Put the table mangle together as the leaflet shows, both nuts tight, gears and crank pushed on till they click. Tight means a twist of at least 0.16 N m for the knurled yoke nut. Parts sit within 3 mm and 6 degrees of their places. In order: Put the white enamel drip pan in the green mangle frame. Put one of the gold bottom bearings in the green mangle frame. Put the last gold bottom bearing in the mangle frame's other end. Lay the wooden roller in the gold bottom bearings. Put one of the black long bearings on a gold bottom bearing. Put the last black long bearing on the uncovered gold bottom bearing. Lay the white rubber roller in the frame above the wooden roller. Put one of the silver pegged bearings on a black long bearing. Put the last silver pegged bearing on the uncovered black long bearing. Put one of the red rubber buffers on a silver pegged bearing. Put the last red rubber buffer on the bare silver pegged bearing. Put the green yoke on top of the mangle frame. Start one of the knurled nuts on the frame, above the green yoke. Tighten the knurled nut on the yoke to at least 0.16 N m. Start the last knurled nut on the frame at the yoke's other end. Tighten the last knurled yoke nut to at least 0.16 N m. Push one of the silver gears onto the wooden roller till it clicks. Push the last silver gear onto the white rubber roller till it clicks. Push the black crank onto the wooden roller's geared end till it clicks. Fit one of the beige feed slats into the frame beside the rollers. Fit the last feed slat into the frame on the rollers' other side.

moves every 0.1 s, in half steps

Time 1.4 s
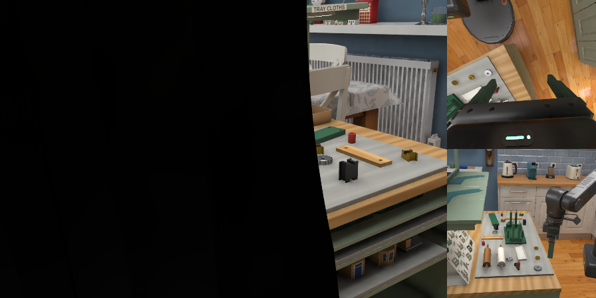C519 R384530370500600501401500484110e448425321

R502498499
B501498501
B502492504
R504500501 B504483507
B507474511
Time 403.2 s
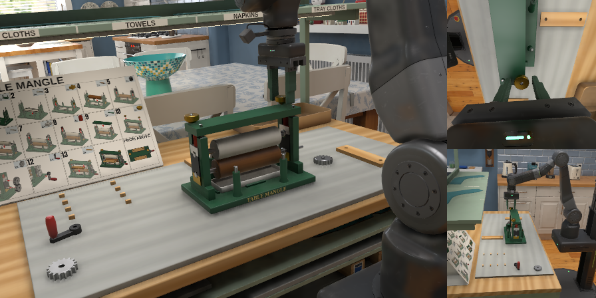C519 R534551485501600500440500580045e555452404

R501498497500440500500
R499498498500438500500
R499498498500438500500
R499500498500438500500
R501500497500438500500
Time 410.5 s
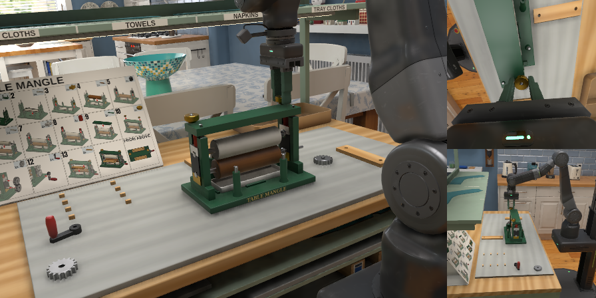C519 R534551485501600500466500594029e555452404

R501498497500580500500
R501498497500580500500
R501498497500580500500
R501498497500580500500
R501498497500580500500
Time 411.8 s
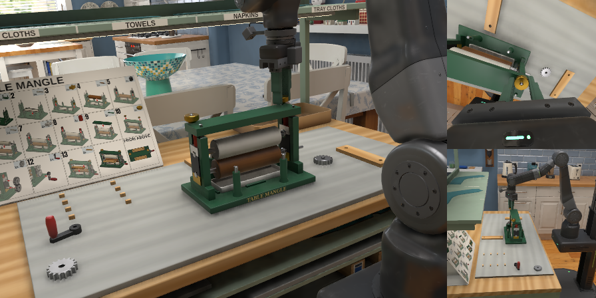C519 R534551485500600499559500580029e555452404

hold
hold
hold
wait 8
R499500498500490500500
R499500498500466500500
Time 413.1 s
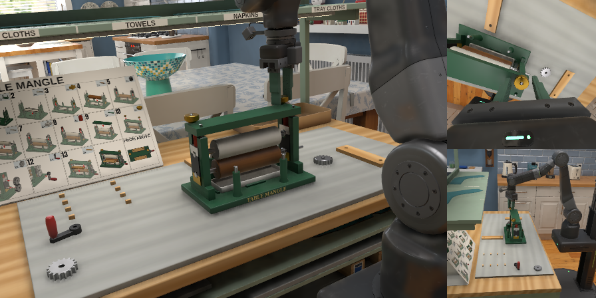C519 R534551485500600499557500582045e555452404

R502498499500446500500
R502498499500440500500
R501498497500438500500
R499498498500438500500
R499498498500438500500
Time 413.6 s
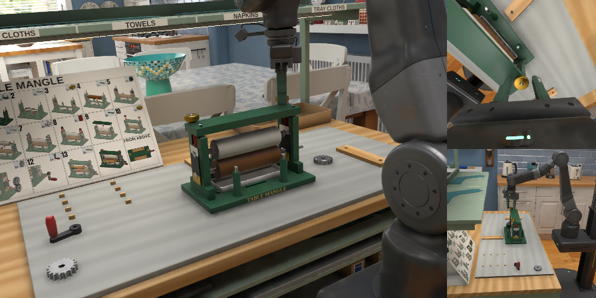C519 R534551485501600500506500600045e555452404

R501500497500438500500
R501500497501438502500
R501498497501438502500
R501498497500438500500
R501498497500440500500
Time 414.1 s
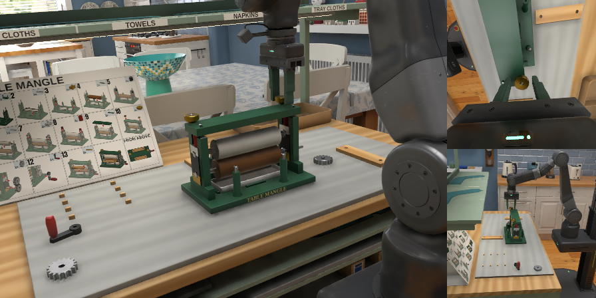C519 R534551485500600500450500587045e555452404

R500500500500440500500
R502498499500438500500
R501498497500438500500
R501498497500438500500
R499500498500438500500
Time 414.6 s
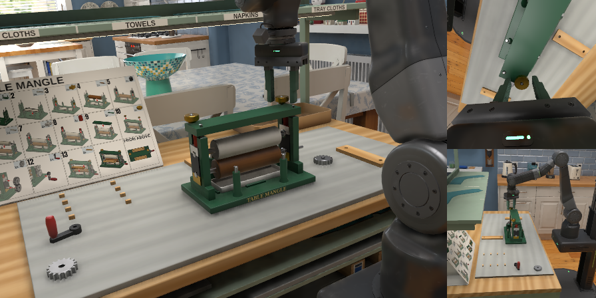C519 R534551485500600500411500545045e555452404

R500500500500438500500
R500498500500438500500
R501498497500438500500
R501498497500438500500
R501498497502438499500
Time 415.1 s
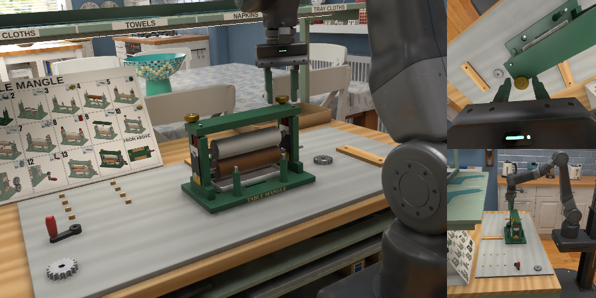C519 R534551485500600500401500489045e555452404

R499500498502438499500
R499500498500438500500
R501498497500440500500
R501498497500440500500
R501498497500438500500
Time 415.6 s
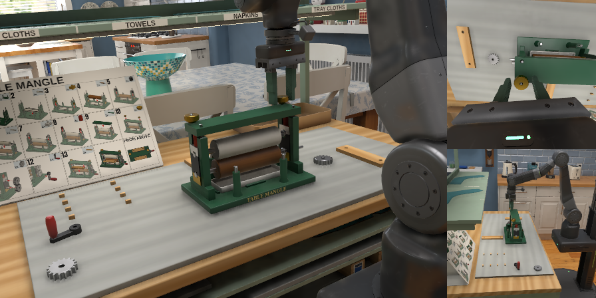C519 R534551485500600501423500436045e555452404

R502500499500448500500
R502498499500472500500
hold
hold
R499500498500500500500
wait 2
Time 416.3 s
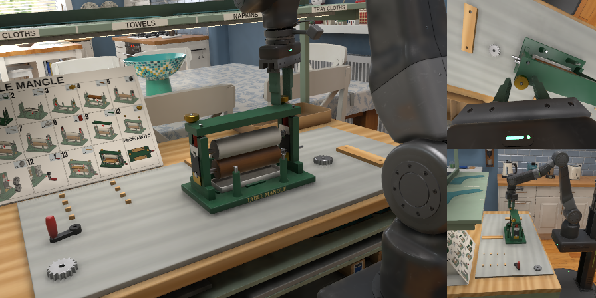C519 R534551485500600500441500419045e555452404

hold
R501498497500500500497
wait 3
R501498497500500500497
hold
R500500500500500500497
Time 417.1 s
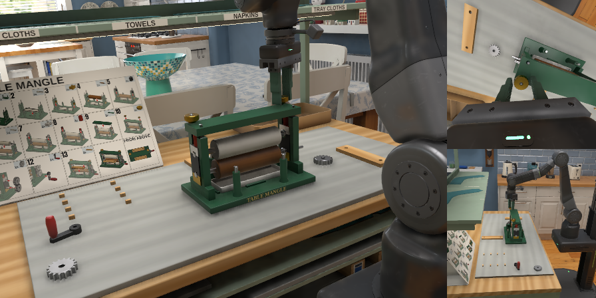C519 R534551485500600500441500419039e555452404

R500500500
R501500497500500500497
R501498497
R501498497500500500497
hold
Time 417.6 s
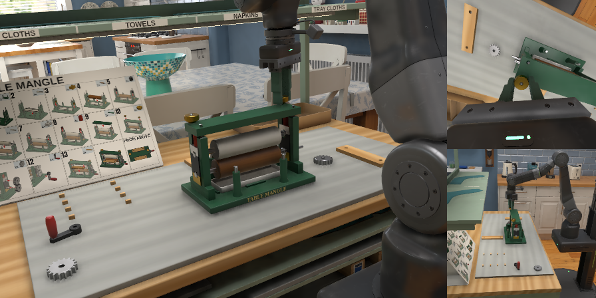C519 R534551485500600500441500419030e555452404

R499498498500500500497
hold
R499498498503500501497
hold
R499498498500500500500
hold
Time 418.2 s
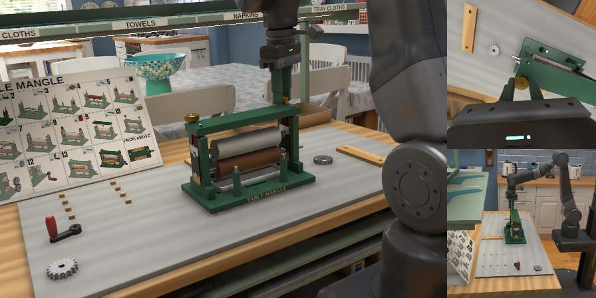C519 R535551485500600501441500419029e555452404

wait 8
R502498499
hold
hold
hold
hold
hold
R499498498500512500500
R499498498500544500500
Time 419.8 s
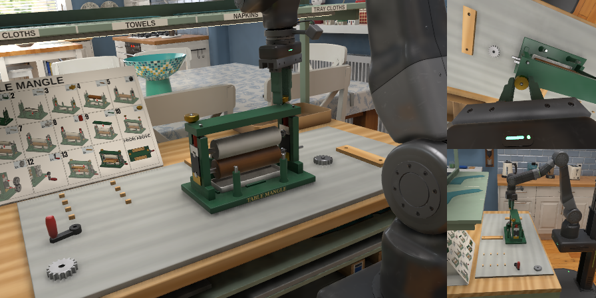C519 R535551485500600500435500424029e555452404

R499498498500570500500
R501498497500578500500
R501498497500580500500
R501498497500580500500
R501498497500580500500
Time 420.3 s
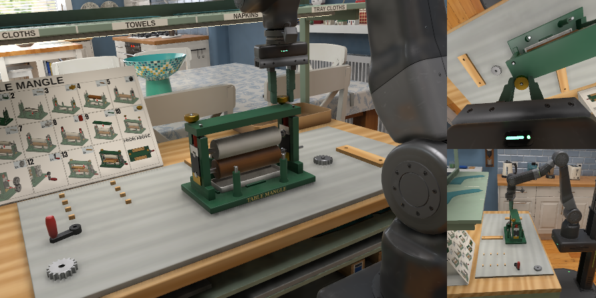C519 R534551485500600500401500487029e555452404

R499498498500580500500
R499498498500580500500
R500498500500580500500
R502498499500580500500
R502498499502580499500
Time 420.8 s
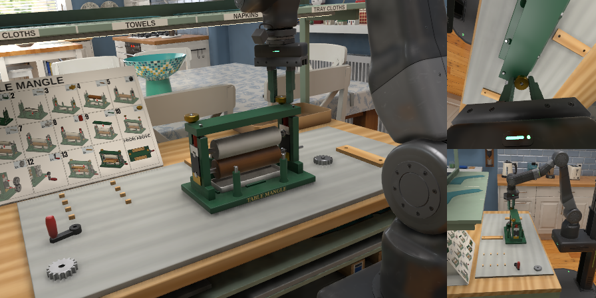C519 R534551485500600500419500558029e555452404

R502498499502580499500
R499498498500580500500
R499498498500580500500
R501498497500580500500
R502498499500580500500
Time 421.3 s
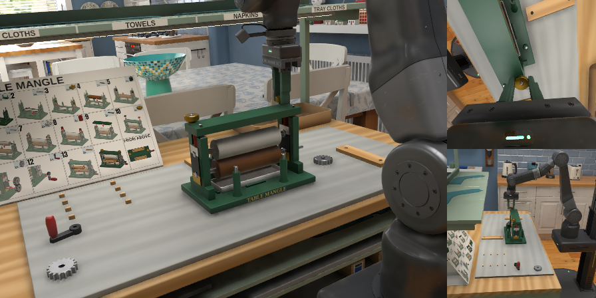C519 R534551485501600500480501598029e555452404

R502498499500580500500
R502498499500580500500
R499498498500580500500
R499498498500580500500
R499498498500566500500
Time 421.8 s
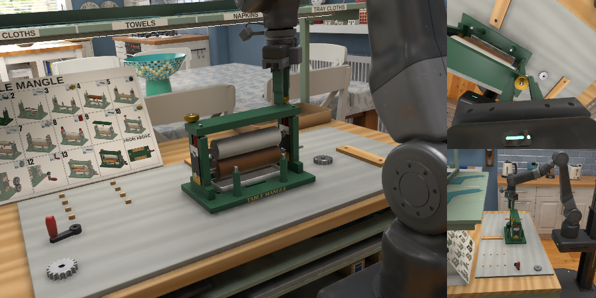C519 R534551485500600499551501586029e555452404

R501498497500536500500
hold
hold
R501498497500500500516
hold
hold
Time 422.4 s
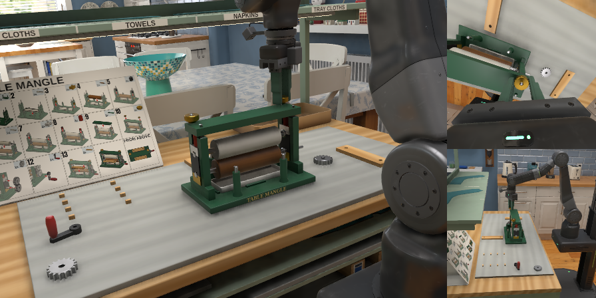C519 R534551485500600499559500580041e555452404

hold
hold
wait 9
R499500498500490500500
R499500498500466500500
R502498499500446500500
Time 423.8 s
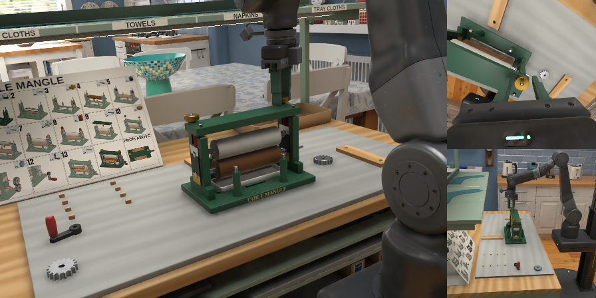C519 R534551485500600499545501589045e555452404

R502498499500440500500
R501498497500438500500
R499498498500438500500
R499498498500438500500
R501500497500438500500
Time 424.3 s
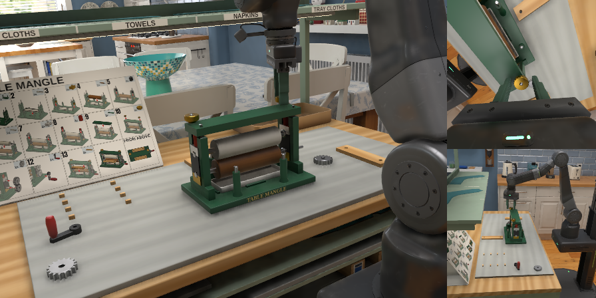C519 R534551485501600499489501599045e555452404

R501500497501438502500
R501498497501438502500
R501498497500438500500
R501498497500438500500
R502500499500440500500
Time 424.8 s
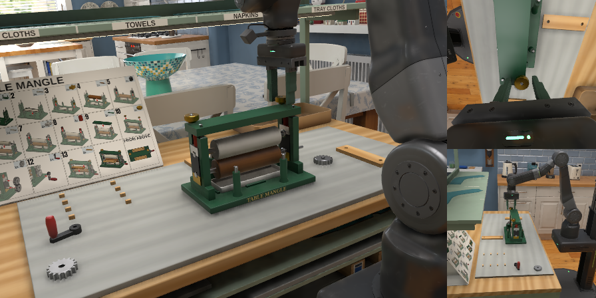C519 R534551485500600500436500577045e555452404

R502498499500440500500
R500498500500438500500
R499498498500438500500
R501500497500438500500
R501500497500438500500
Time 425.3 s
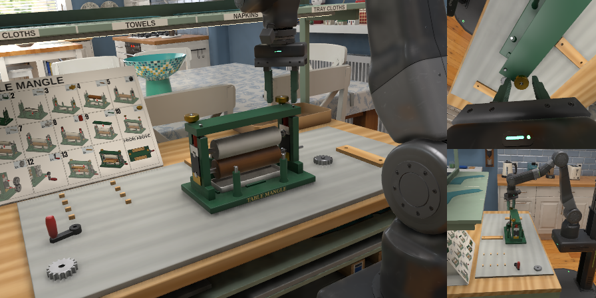C519 R534551485500600500404500529045e555452404

R501498497500438500500
R501498497500438500500
R501498497502438499500
R499500498502438499500
R499498498500438500500
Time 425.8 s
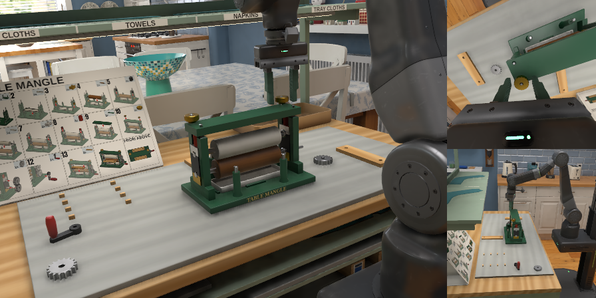C519 R534551485501600501404501472045e555452404

R502498499500438500500
R502498499500440500500
R499500498500440500500
R499500498500438500500
R499498498500448500500
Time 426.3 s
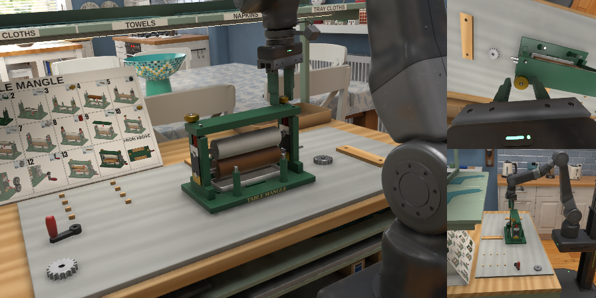C519 R534551485500600501435500424045e555452404

R502498499500472500500
hold
hold
R499498498500500500500
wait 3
R501500497500500500497
hold
hold
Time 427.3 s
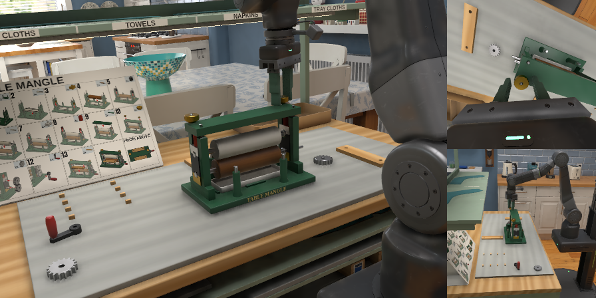C519 R534551485500600500441500419045e555452404

hold
hold
R499498498500500500497
hold
R501498497500500500497
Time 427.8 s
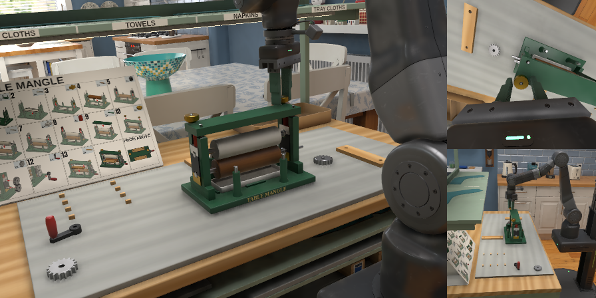C519 R534551485500600500441500419036e555452404

hold
R502498499500500500497
hold
R499500498500500500497
hold
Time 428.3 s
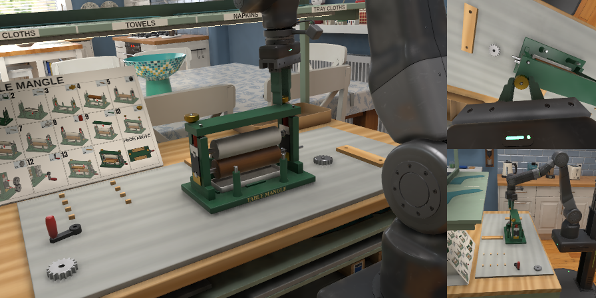C519 R534551485500600500441500419030e555452404

R501498497500500500497
hold
R501498497502500499497
hold
hold
hold
R501498497500500500500
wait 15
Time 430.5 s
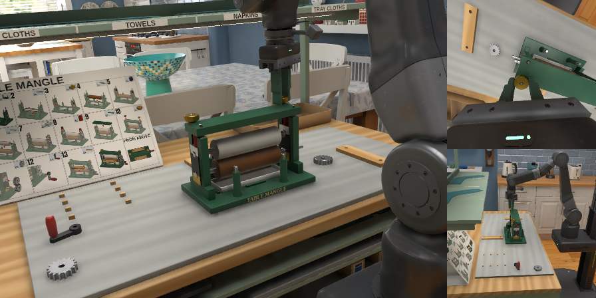C519 R534551485500600501441501419029e555452404

R501498497500512500500
R501498497500544500500
R501498497500570500500
R501498497500578500500
R501498497500580500500
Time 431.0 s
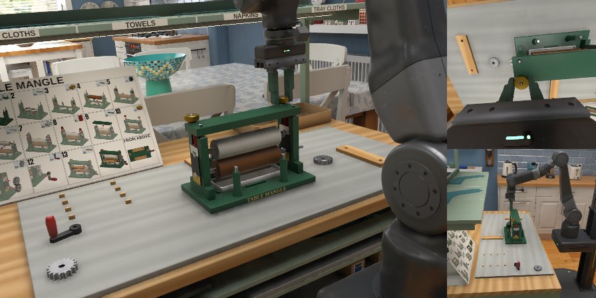C519 R534551485501600500409501459029e555452404

R501498497500580500500
R501498497501580502500
R501498497501580502500
R501498497500580500500
R501498497500580500500
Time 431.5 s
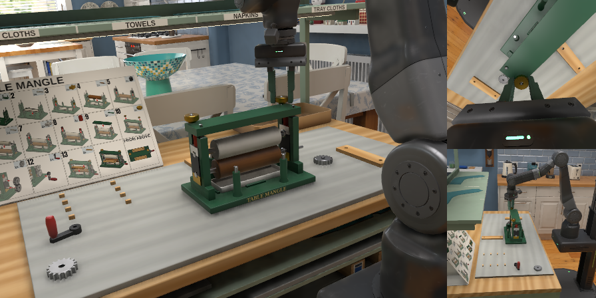C519 R534551485501600500405500532029e555452404

R501498497500580500500
R501498497500580500500
R501498497500580500500
R501498497500580500500
R501498497500580500500
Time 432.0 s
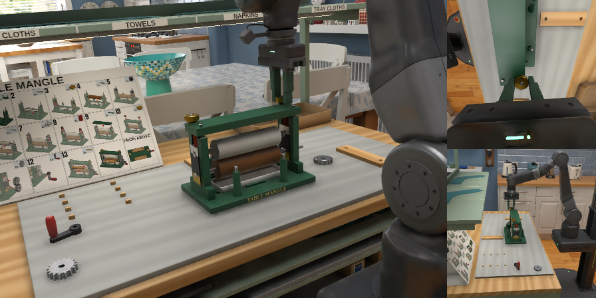C519 R534551485501600500452500588029e555452404

R501498497500580500500
R501498497500580500500
R501498497500580500500
R501498497500580500500
R501498497500580500500
